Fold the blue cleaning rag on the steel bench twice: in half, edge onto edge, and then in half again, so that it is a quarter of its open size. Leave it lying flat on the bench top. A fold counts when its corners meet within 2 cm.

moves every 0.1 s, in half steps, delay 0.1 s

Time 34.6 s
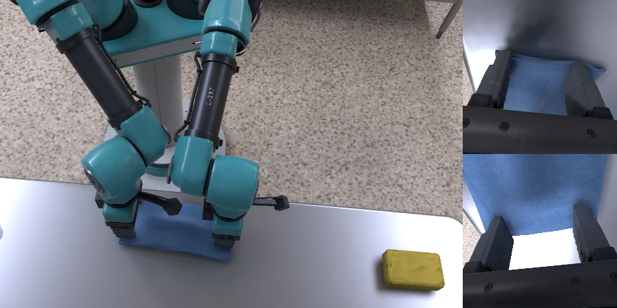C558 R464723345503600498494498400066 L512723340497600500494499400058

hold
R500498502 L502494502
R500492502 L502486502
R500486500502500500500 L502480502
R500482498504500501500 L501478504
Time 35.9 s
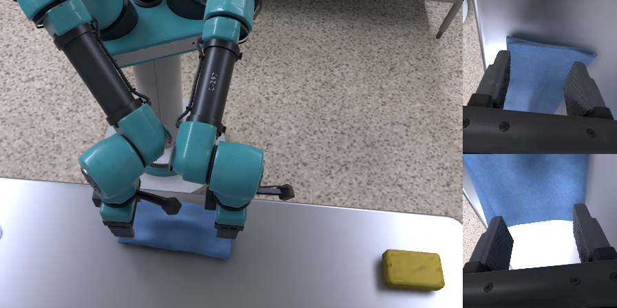C558 R464718343502600500494500400066 L513715341497600500494499400059

R505504497504500501500 L506496503
R507506495508500501500 L513494506
R505508497510500501500 L519492507500500498500
R502508498510500501500 L521490507
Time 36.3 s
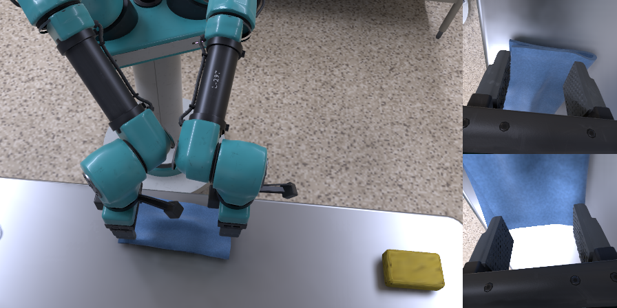C558 R465719343502600504494504400066 L515714342497600500494499400059

R500508498508500501500 L525488510
R500508500504500503500 L527486510
R499506504502500502500 L527484510500500498500
R501506510 L529484510
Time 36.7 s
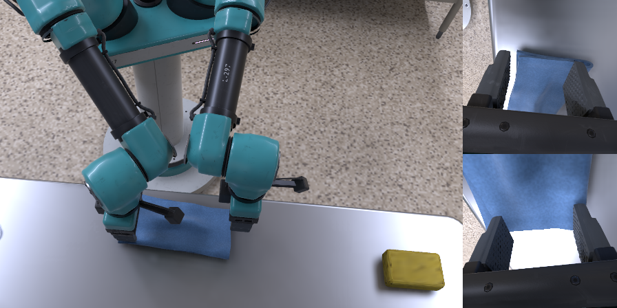C558 R465721342500600508493508401066 L521711344498600500494500400059

R501504510 L529486512
R503504510 L531488513
R500500512 L529488510500500498500
R500500512 L523488507
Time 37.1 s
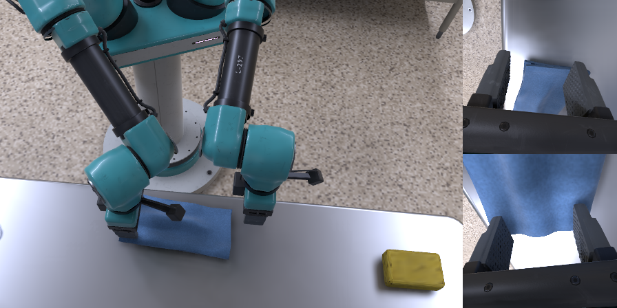C558 R465721345500600509494509401066 L527708347499600500494500400059

R499500510 L517490507
R501500510 L515492506
L510494503
hold
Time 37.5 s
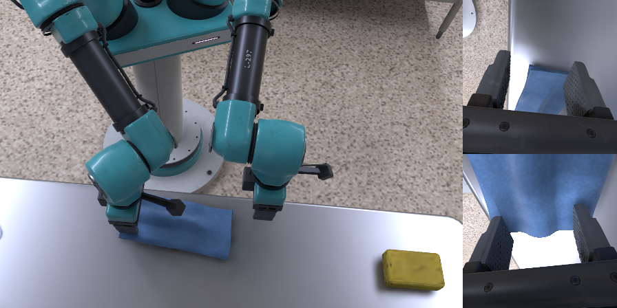C558 R465721347500600509494509401066 L531706348499600500494500400059

L500500500
hold
R500500500500500500506
R499500504
R499502506496500499513
R501502508494500499500
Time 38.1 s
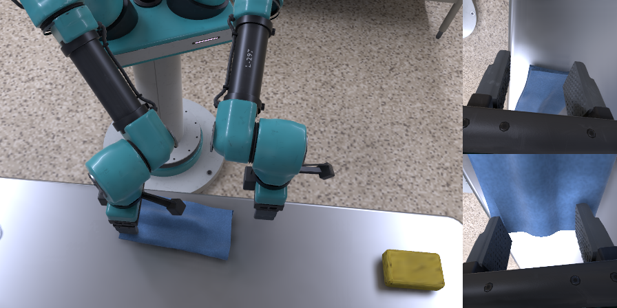C558 R465721347500600509494509401072 L531706348500600500494500400059

R501502508492500501500
R501504504488500502500
R500506502486500502500
R500508500484500500500
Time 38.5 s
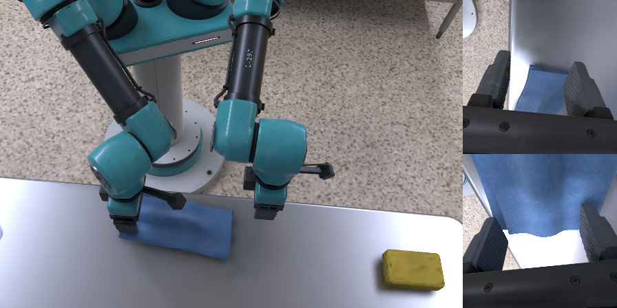C558 R465722349500600502493502400079 L531706348499600500494500400059

R500506500486500500500
R500504500492500501500
R500502500496500499496
R500502502
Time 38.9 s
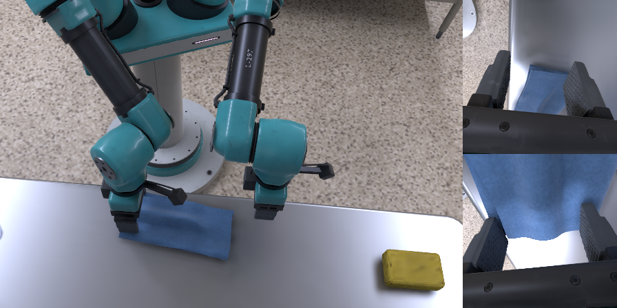C558 R465723349499600492493492401079 L531706348499600500494500400059

R500502502498500500496
R500500502
R499500504498500500496
hold
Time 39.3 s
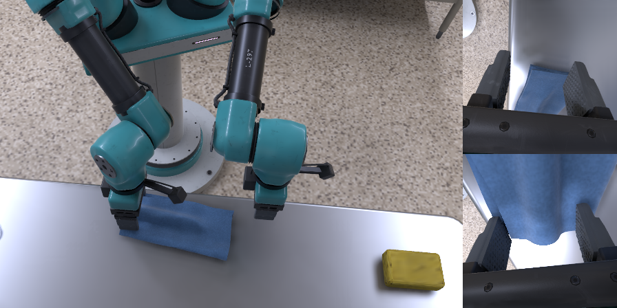C558 R465723349500600491493491401071 L531706348500600500494500400059

R502502502
hold
R500502502
hold
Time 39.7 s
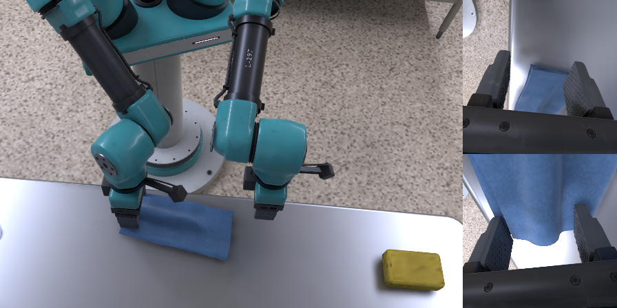C558 R465723350500600491493491401067 L531706348500600500494500400059

hold
R500504498504500501500
R500504498508500501505
R501504494508500501500
R501502490504500501509
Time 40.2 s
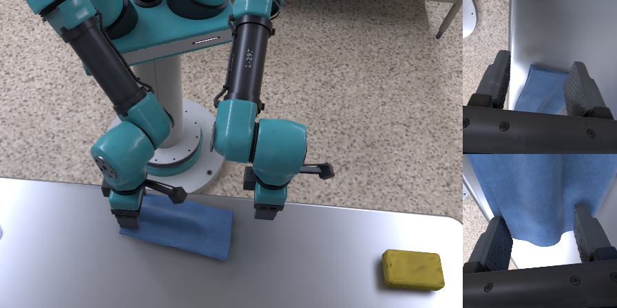C558 R465723350499600494493494400068 L531706348500600500494500400059

R500502486
R498504484
R498502484
R498502484
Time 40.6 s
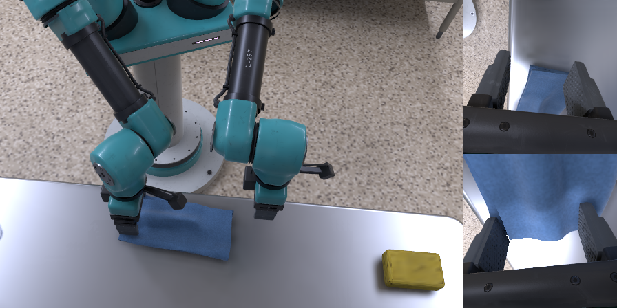C558 R465724347499600496493496400077 L531706348500600500494500400059

R498502486
R500502486
hold
hold
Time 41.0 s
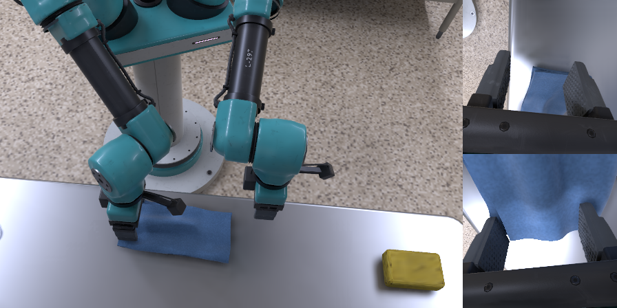C558 R465723344499600496494496400077 L531706348500600500494500400059

hold
R498498498512500500500
R498494498527500498496
R500492498531500498500
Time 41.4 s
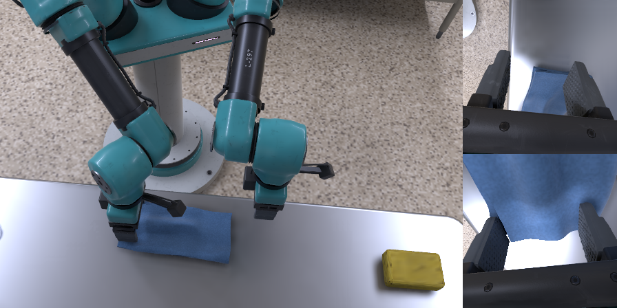C558 R465723344499600499494499400077 L531706348500600500494500400059

R501492496529500498496
R501496492529500498500
R500496486529500498496
R498500484527500498500
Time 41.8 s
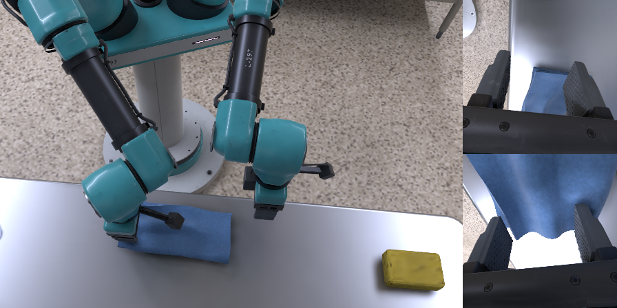C558 R465721343501598520494520402069 L531706348500600500494500400059

R498502486525500498496
R498504488522500499500
R497506490516500500496
R497512493500500500500
